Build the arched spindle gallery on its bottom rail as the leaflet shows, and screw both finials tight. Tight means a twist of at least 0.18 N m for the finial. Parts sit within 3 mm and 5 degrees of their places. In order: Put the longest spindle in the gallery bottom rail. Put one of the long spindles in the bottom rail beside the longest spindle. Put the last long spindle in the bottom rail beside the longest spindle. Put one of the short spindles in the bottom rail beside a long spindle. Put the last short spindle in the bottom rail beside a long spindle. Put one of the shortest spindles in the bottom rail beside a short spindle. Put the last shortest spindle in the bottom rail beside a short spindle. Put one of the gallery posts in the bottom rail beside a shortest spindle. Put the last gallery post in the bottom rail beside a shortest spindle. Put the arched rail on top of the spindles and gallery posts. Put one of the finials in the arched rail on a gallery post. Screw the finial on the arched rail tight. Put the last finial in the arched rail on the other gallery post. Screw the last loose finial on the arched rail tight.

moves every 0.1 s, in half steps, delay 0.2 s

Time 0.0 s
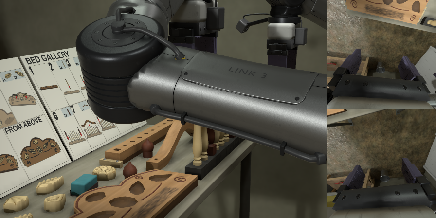C513 R565544531500600500542500591094e635534552 L512530465500600500542500591094e489520395

hold
B500497503
B500490511
B500479523
B500468534
B499458544
B497450552
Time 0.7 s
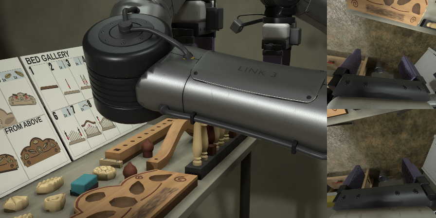C513 R560544535500600500536500593094e629534561 L512531466500600500536500593094e492520395

B494443560
B491438565
B488434569
B485434570
B482436569
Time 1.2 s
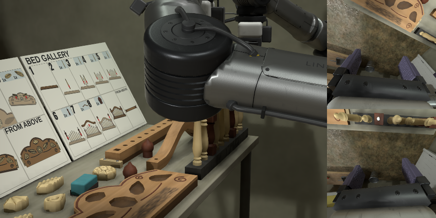C513 R546544550500600500515500599094e608534590 L515531472500600500514500599094e511520398

B479439567
B477444563
B477451557
B478459549
B481468540
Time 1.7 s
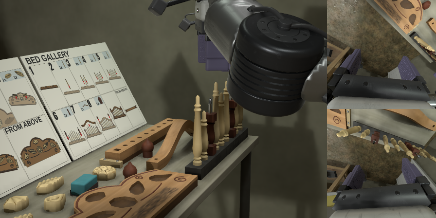C513 R535543560500600500491500600094e585534613 L523531476500600500490500600094e538520404

B485477530
B491486519
B496494508
hold
hold
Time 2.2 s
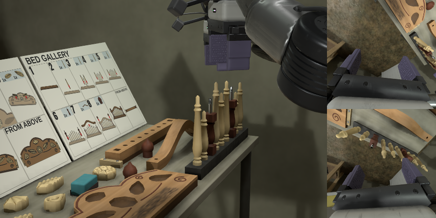C513 R532543562500600500481500598094e577534619 L528531477500600500480500598094e550520406

hold
hold
hold
hold
hold
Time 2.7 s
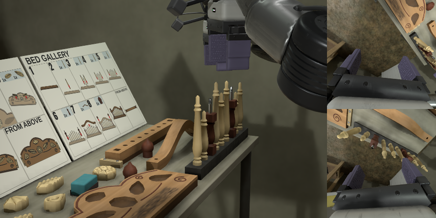C513 R532544561500600500481500598094e577534619 L528530477500600500481500598094e550520406

R499500502500486500460
R498500504500472500460
R500500504500466500460
R500500504500464500500
R497500505500464500460
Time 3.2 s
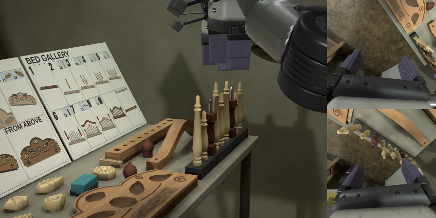C513 R532544562500600500465500594084e578534619 L528531477500600500481500598094e550520406

R497500505500464500463
R498500504500462500500
R500502504500462500500
R499512506500464500500
R499522506500468500500
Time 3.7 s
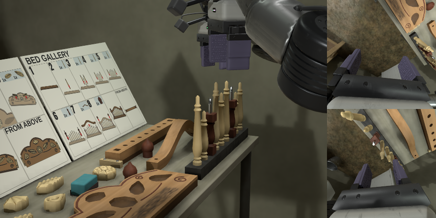C513 R532544563500600500435500576047e578534620 L528531477500600500481500598094e550520406

R499528502501478498500
R500530500500490500500
R500520500500496500500
hold
hold
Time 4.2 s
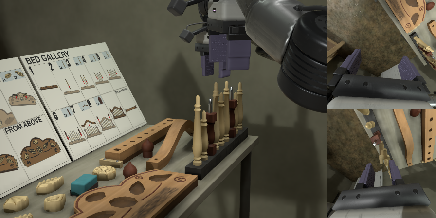C513 R532550564500600500423500564038e581534621 L528531477500600500481500598094e550520406

hold
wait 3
R500518500
R500538500
R500548500
R500548500
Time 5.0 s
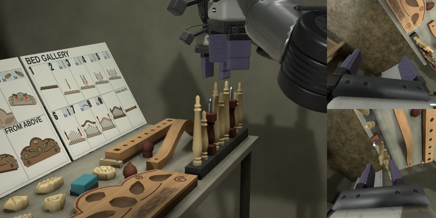C513 R532553564500600500423500564038e583534622 L528530477500600500481500598094e550520406

R498540499
R500528500
R500514500
hold
hold
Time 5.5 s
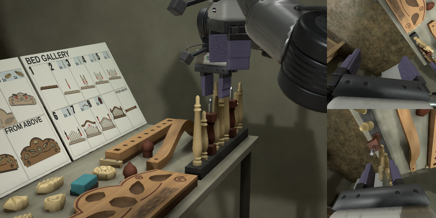C513 R532563564500600500423500564038e585535623 L528530477500600500481500598094e550520406

R500498500500500500462
hold
hold
hold
hold
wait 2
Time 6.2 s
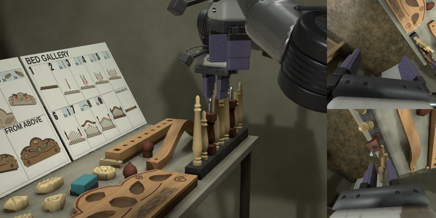C513 R532563564500600500423500564018e585535623 L528531477500600500481500598094e550520406

hold
R500496500
R500476500
R500450500
R497426501
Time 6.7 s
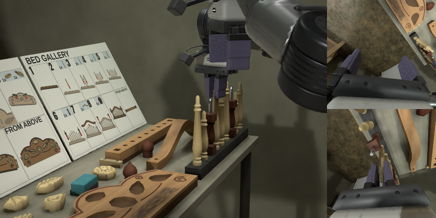C513 R532561564500600500423500564014e585535622 L528531477500600500481500598094e550520406

R493414501
R487424505e467490486
R483444507e480474490 Le501498498
R480456510e491464496 Le501500498
R479472512e494472495
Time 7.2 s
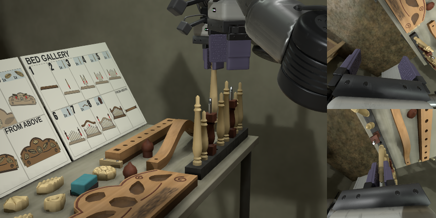C513 R529542565500600500423500564014e578532619 L528530477500600500481500598094e550519406

R474486512e496486498
R468498516e493496497
R460500523e491500496
R445504540e491502496
R431506556e487502494
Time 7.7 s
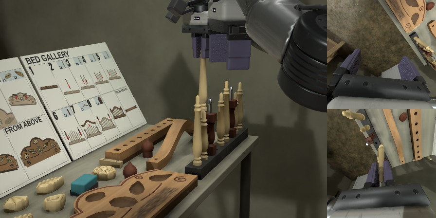C513 R521538569500600500423500564014e575528618 L528530477500600500481500598094e550519406

R423508567e483500490
R419508572
R418512574
R418518569
R422526556
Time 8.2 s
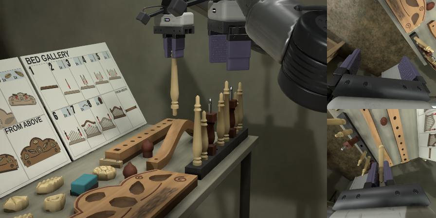C513 R501540586501600500423501564014e570528615 L528531477500600500481500598094e550519406

R432532540
R451538523
R472540511
R488538506
R497532501
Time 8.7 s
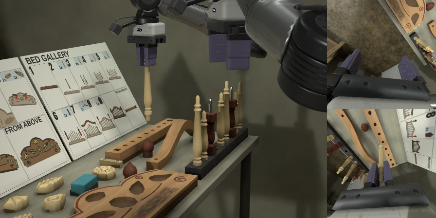C513 R486549596500600500423500564014e562530609 L528530477500600500481500598094e550519406

R500518500
hold
hold
hold
hold
hold
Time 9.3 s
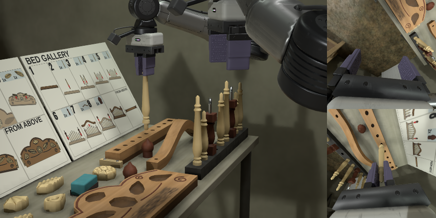C513 R486553596500600500423500564014e562531610 L528531477500600500481500598094e550519406

hold
R500502500
R500504500
R500510500
R500512500
R500516500
R500520500
R500522500
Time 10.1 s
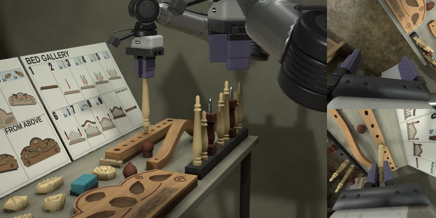C513 R486556596500600500423500564014e563532610 L528531477500600500481500598094e550519406

R500520500
R500518500
R500516500
hold
hold
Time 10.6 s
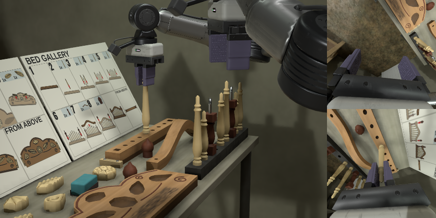C513 R486561596500600500423500564014e564534611 L528531477500600500481500598094e550519406

R500502500500500500522
hold
hold
hold
hold
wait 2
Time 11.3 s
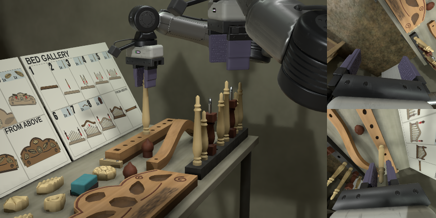C513 R486561596500600500423500564033e564534611 L528531477500600500481500598094e550519406

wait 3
R500494500e504492502 L500496500
R500482500e502476501 L500482500e500484500
R500466500e502462501 L500466500e500468500
R499454502e500456500 L500452500e499456502
R500448500e500454500 L500448500e499452502
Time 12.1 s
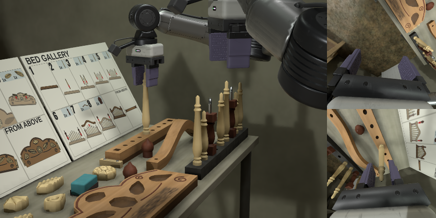C513 R486559596500600500423500564036e564530611 L528528477500600500481500598094e550516406

R500452500e500454500 L500452500e500452500
R500462500e502456501 L500462500e499456497
R500478500e502472501 L500478500
Re502490501
hold
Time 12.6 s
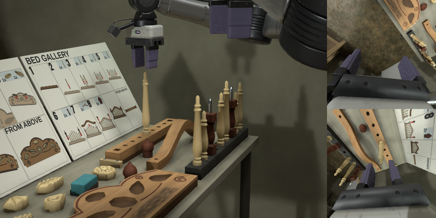C513 R486546597500600500423500564036e564518611 L528516477500600500481500598094e550504406

hold
hold
hold
R510498478500500500505
R524500454
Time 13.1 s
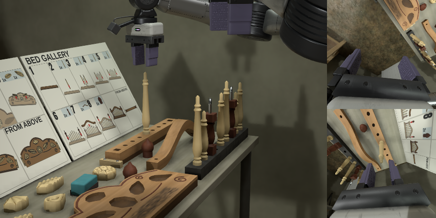C513 R486546597500600500423500564036e564518611 L528516477500600500481500598094e550505406

R536500433
R543500421
R547500412500500500497
R549500408
R548500405498500499500
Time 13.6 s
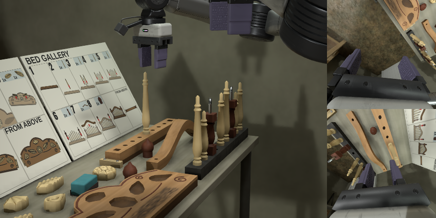C513 R494546581500600501423499564041e567520613 L528516477500600500481500598094e550505406

R548498405e486494491
R549498408
R549498408
R549500406
R547502407
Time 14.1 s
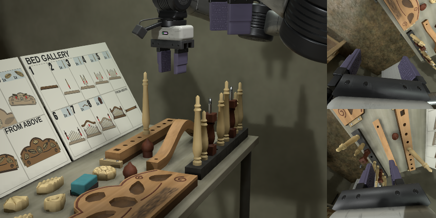C513 R507546557500600500423500564038e563520611 L528516477500600500481500598094e550505406

R541512420
R533522436
R522528459
R510528480
R503518495
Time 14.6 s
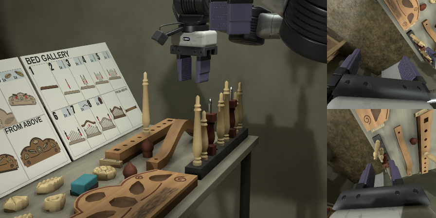C513 R517549536500600500423500564038e556522605 L528516477500600500481500598094e550505406

hold
hold
R500500500
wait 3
R500518500
R500538500
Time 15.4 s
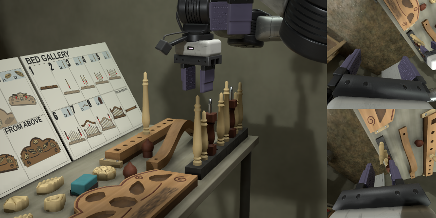C513 R518553534500600500423500564038e556523605 L528516477500600500481500598094e550505406

R500548500
R500548500
R500540500
R500530500
R500514500
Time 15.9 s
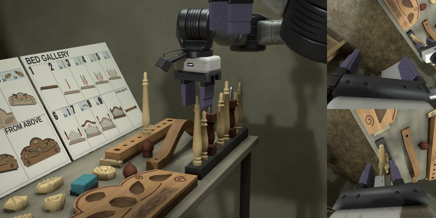C513 R518564534500600500423500564038e557527605 L528516477500600500481500598094e550505406

R500504500
hold
R500500500500500500462
hold
hold
hold
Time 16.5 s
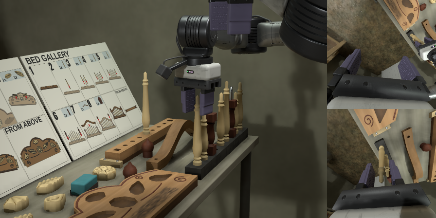C513 R518566534500600500423500564034e558528605 L528516477500600500481500598094e550505406

hold
hold
hold
hold
R500486500
R500462500
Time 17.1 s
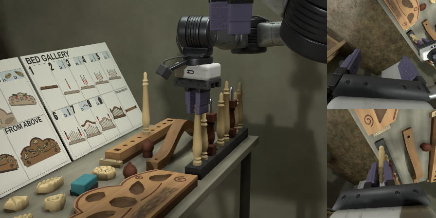C513 R518566534500600500423500564014e558528605 L528516477500600500481500598094e550505406

R495438502e493474497
R488426506e491470496
R480434510e490472493
R469460514
R466482515
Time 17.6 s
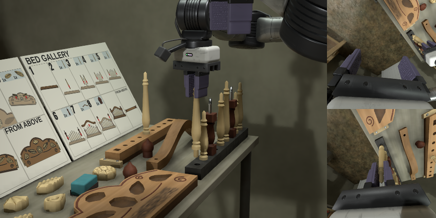C513 R517552535500600500423500564014e556522604 L528516477500600500481500598094e550505406

R471496515
R469500527
R463500549
R458500573
R458500593
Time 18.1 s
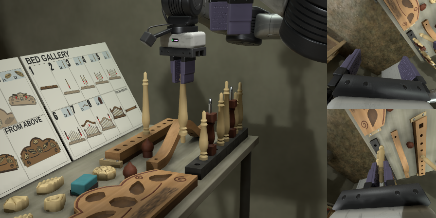C513 R508549541500600500423501564014e556521605 L528516477500600500481500598094e550504406

R462502602
R463502604
R461500603
R460500603
R451500592
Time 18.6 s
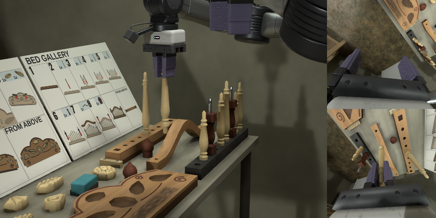C513 R497549566501600499423501564014e564521611 L528516477500600500481500598094e550504406

R440502573e480494486
R441508549e470492479
R456520528e476500482
R475528510
R490532502
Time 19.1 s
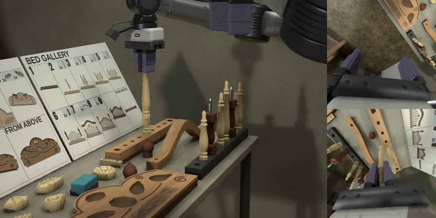C513 R484550586501600499423501564014e560520608 L528516477500600500481500598094e550505406

R496526498
hold
R500502500
R500500500
hold
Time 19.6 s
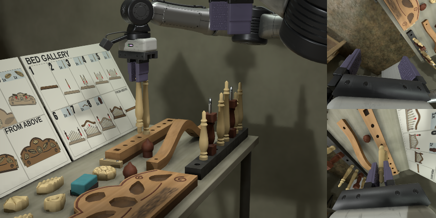C513 R482556587500600500423500564014e560522608 L528516477500600500481500598094e550505406

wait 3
R500502500
R500506500
R500510500
R500512500
R500516500
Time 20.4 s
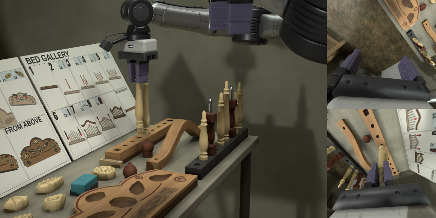C513 R482557587500600500423500564014e560522608 L528516477500600500481500598094e550505406

R500518500
R500520500
R500522500
R500520500
R500514500
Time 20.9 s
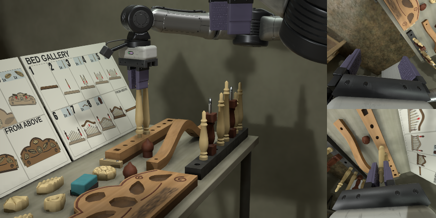C513 R482562587500600500423500564014e560524608 L528516477500600500481500598094e550505406

R500508500
hold
hold
R500502500500500500522
hold
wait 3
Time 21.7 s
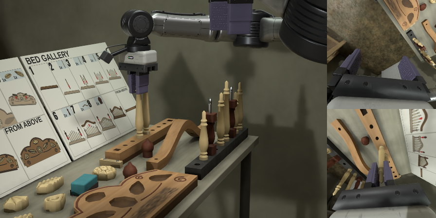C513 R482564587500600500423500564014e560524608 L528516477500600500481500598094e550505406

hold
hold
hold
R500486500
R500464500
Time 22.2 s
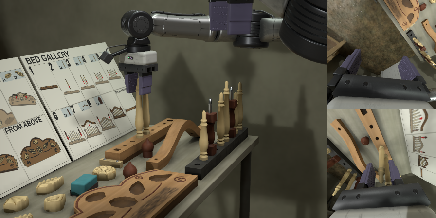C513 R482564587500600500423500564036e560524608 L528516477500600500481500598094e550505406

R504446497
R512438493
R520446492
R524468492 L500500500
R527484491
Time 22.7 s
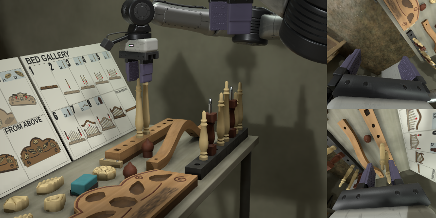C513 R483553586500600500423500564036e561521609 L528516477500600500481500598094e550505406

R528490491
R543492494500500500505
R563494497
R583496502
R597498506
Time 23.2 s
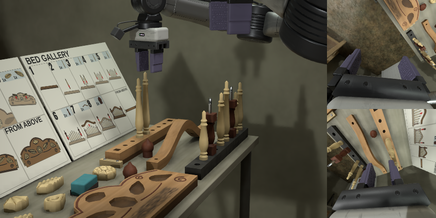C513 R493548584500600500423500564036e568520614 L528515477500600500481500598094e550505406

R601498511498500499497
R601500511
R602502509
R601504506
R596508499
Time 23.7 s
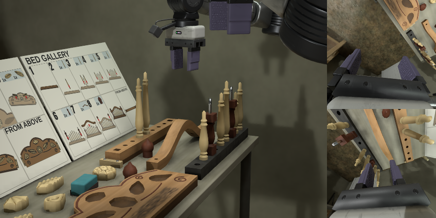C513 R518548586499600500423500564041e591516625 L528516477500600500481500598094e550505406

R584512487
R561518483
R535520488
R516518494
hold
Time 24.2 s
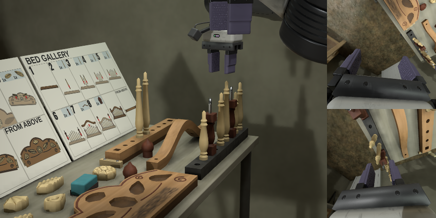C513 R539551584500600500423500564038e608512628 L528516477500600500481500598094e550505406

hold
hold
hold
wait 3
R500518500
R500538500
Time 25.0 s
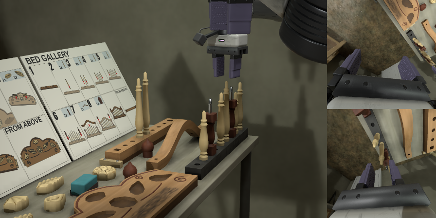C513 R541553583500600500423500564038e608512628 L528516477500600500481500598094e550505406

R501548498
R500546500
R500538500
R500528500
R500514500
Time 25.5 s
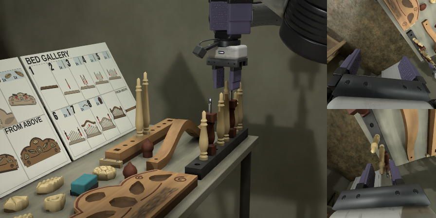C513 R540563583500600500423500564038e608512628 L528516477500600500481500598094e550505406

R500504500
hold
R500500500500500500462
hold
hold
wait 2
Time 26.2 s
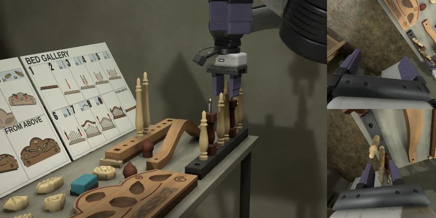C513 R541566583500600500423500564034e608512628 L528516477500600500481500598094e550505406

hold
hold
hold
R500496500
R500474500
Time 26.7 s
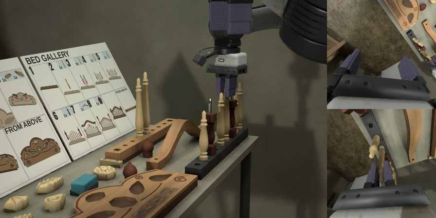C513 R540566583500600500423500564014e608512628 L528516477500600500481500598094e550505406

R500450500
R497428501
R494416504
R483418507
R475430510
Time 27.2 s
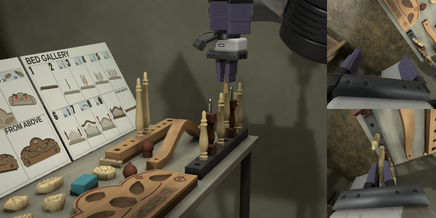C513 R540551583500600500423500564014e608512628 L528516477500600500481500598094e550505406

R472456511
R472482511
R469496514
R460502519
R440504527
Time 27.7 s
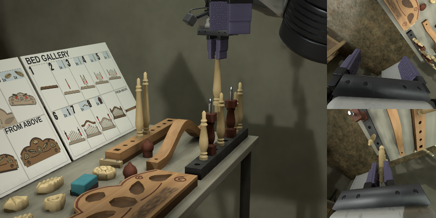C513 R534541586500600499423501564014e602513627 L528516477500600500481500598094e550505406

R421506535
R408508540e434512481
R402508542e430508475 Le501498498
R400512543e427510472
R402516542e426512469
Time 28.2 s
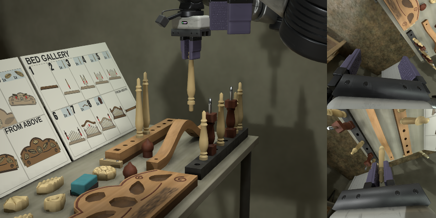C513 R512543596501600499423501564014e586516623 L528515477500600500481500598094e550504406

R414526536
R428532530
R452536521
R474538512
R490536506
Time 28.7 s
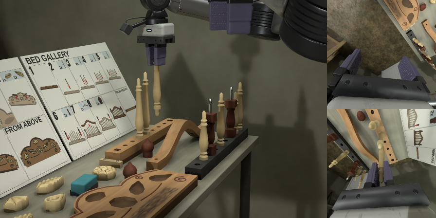C513 R492549605501600499423501564014e571519615 L528515477500600500481500598094e550504406

R497532501
R500518500
hold
hold
hold
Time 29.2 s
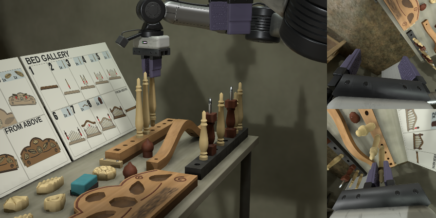C513 R490556606500600500423500564014e570521615 L528516477500600500481500598094e550504406

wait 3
R500502500
R500504500
R500510500
R500514500
R500516500
R500518500
